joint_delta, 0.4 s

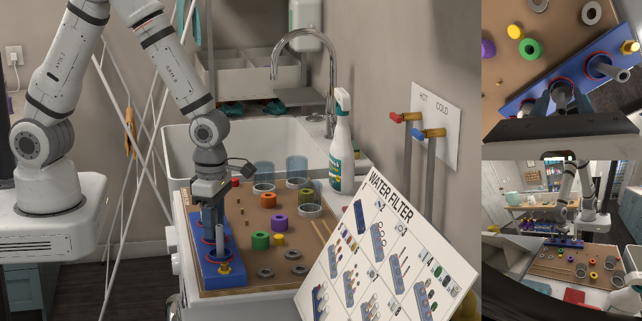R joints 21 23 128 0 29 2, 438 -145 70, 0 0 -100, -39 -92 0, 48. Torso joints 525. Base. Camera 450 -1549 708, 3 94 -33, 100 -5 -3

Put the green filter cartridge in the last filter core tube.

R499438486500576501500 B500500500
